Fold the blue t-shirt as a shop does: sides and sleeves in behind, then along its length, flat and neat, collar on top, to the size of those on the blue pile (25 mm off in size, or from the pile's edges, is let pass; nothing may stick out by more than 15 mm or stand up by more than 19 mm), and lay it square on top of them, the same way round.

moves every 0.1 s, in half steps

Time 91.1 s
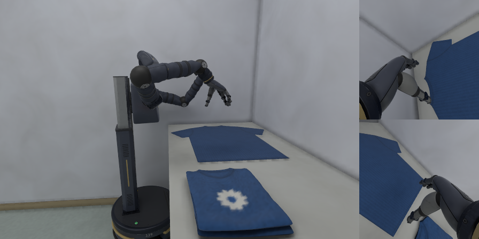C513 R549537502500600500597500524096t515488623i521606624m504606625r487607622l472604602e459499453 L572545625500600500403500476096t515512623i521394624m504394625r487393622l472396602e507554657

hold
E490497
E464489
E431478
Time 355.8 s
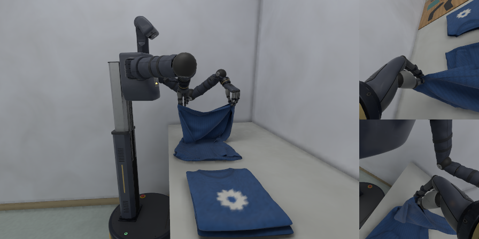C513 R500544544500600509494491599000t516540624i522549625m507548626r487547622l473549609e504489437 L582544549505600492447509585000t515462626i521447626m507447628r487453622l472451610e520538622

Le480540429
Le480534425
Le482528427
hold
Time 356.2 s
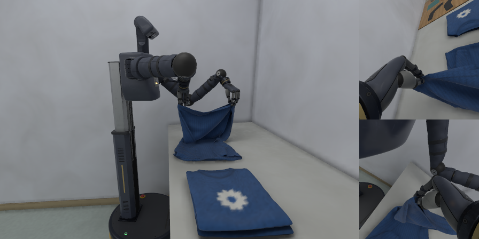C513 R500544544500600509494491599000t516540624i522549625m507548626r487547622l473549609e504489437 L582544549505600492447509585000t515462626i521447626m507447628r487453622l472451610e515546607

Le497504482
hold
hold
hold
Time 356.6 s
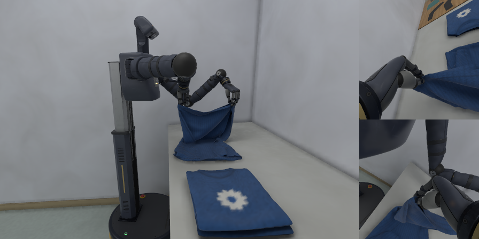C513 R500544544500600509494491599000t516540624i522549625m507548626r487547622l473549609e504489437 L582544549505600493447509585000t515462626i521447626m507447628r487453622l472451610e515546604

hold
hold
R498502518 L501500518500496500500e500500524
R497504536 L501504536500494500500e500498548
R496506550 L502508552500492500500e497498560
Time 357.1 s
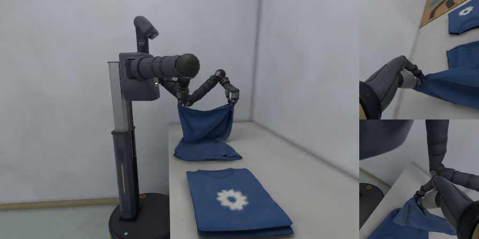C513 R500545547500600509494491599000t516540624i522549625m507548626r487547622l473549609e507489440 L582544552505600493445509583000t515462626i521447626m507447628r487453622l472451610e515546609

R495508559 L503510558500490500500e493500561
R493512561 L503512562500488500500e486504553
R493516563 L503514562498488500500
R493520567 L503518566498486500500
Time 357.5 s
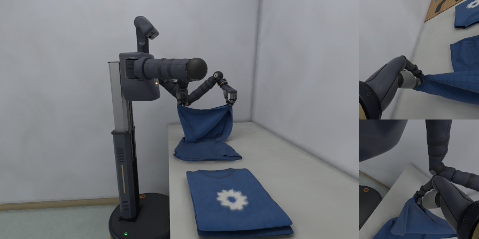C513 R498548562499600509494491599000t516540624i522549625m507548626r487547622l473549609e517492454 L583548567506600493438509578000t515462626i521447626m507447628r487453622l472451610e512547621

R492522571 L502522570500486500500
R492524573 L500526574500486502500
R492528573500502500500 L500528574500488500500
R492534569 L500532570502492500500
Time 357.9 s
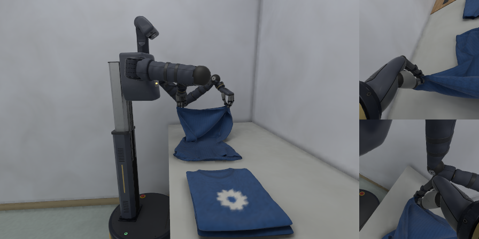C513 R497554578499600508494491599000t516540624i522549625m507548626r487547622l473549609e523499471 L584553583506600493431509571000t515462626i521447626m507447628r487453622l472451610e505550630

R492536567 L498536568502494500500
R493540565500502500500 L497540564500494500500
R493544563e501536564 L497546562500496500500
R493546557502502498500e497536556 L499546558500496500500
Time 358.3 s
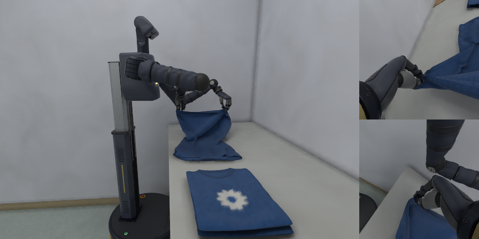C513 R496562590499600508495492600000t516540624i522549625m507548626r487547622l473549609e525508487 L583561596507600494428509569000t515462626i521447626m507447628r487453622l472451610e498552637

R492546551502502498500e492540549 L498544552500496500500
R494542547e483560540 L498544546502496500500
R495540541500502500500e472578530 L499542540502496500500
R495536535e470574525 L499538534500496500500
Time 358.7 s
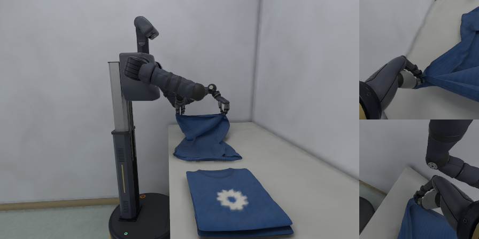C513 R495572602499600508497492600000t516540624i522549625m507548626r487547622l473549609e521520496 L583572607506600494426509567000t515462626i521447626m507447628r487453622l472451610e492554641

R496530526e471558518 L498530528
R497518516 L497518516
hold
hold
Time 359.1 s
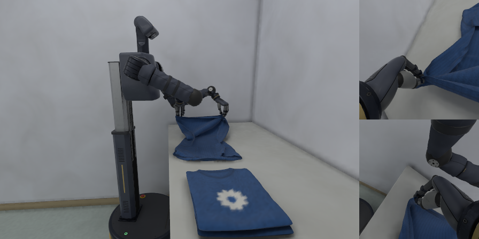C513 R494575605500600508497492600000t516540624i522549625m507548626r487547622l473549609e517527499 L583575610507600494426509566000t515462626i521447626m507447628r487453622l472451610e490554642

hold
hold
hold
hold
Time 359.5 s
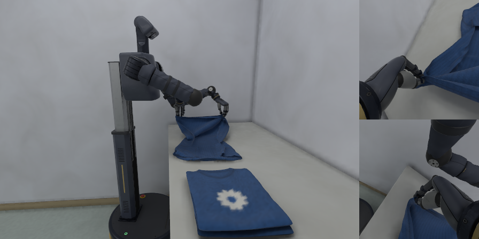C513 R494575605500600508497492600000t516540624i522549625m507548626r487547622l473549609e517527499 L583575610507600494426509566000t515462626i521447626m507447628r487453622l472451610e490554642

hold
hold
R499508508504500500500e486526499 L501508510500496500500
R499518518508500499500e474548502 L500516520500492500500
R498526524508498501500e466556505 L496524526500490500500
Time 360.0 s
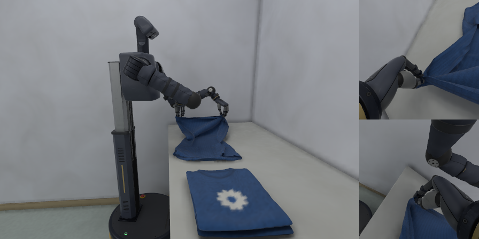C513 R494577606500599511497489599000t516540624i522549625m507548626r487547622l473549609e515532499 L583577612507600494424509564000t515462626i521447626m507447628r487453622l472451610e489555643

R500528528510498501500e462554507 L497528530500490500500
R500532530512498501500e458554507 L497534534500490500500
R501538532512498499500e455552510 L499536534500488500500
R501542532514498499500e453550510 L499540534502486500500
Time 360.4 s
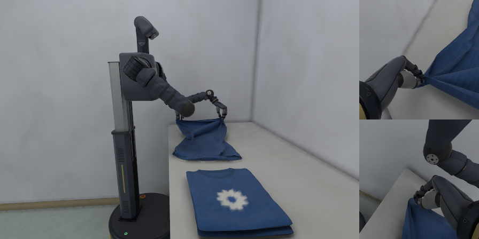C513 R495583612499598518496482598000t516540624i522548625m507548626r487547622l473549609e506544501 L582583618507600495420509559000t515462626i521448626m507447628r487453622l472451610e485556644

R501542532514498501500e453546510 L497542532502486500500
R502542528514498501500e457542510 L497544530500486500500
R502542526516496501500e461534509 L498542528500486500500
R502542524514496501500e473520510 L500540524500486500500
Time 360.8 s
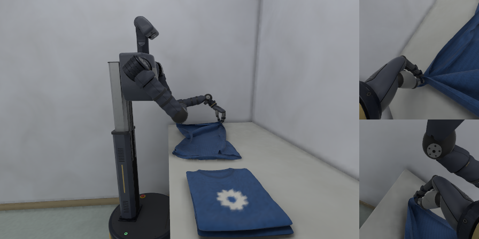C513 R495593620498596529493471595000t516540624i522548625m507548626r487547622l473549609e497552504 L582593626507600496413508549000t515461626i521448626m507447628r487453622l472451610e481558643

R502538520512496501500e485508511 L502536522502488498500
R503532516512498501500e485510509 L501532518502490498500
R503526512510498501500e481516508 L499526514500492500500
R502516506 L499514508500494500500
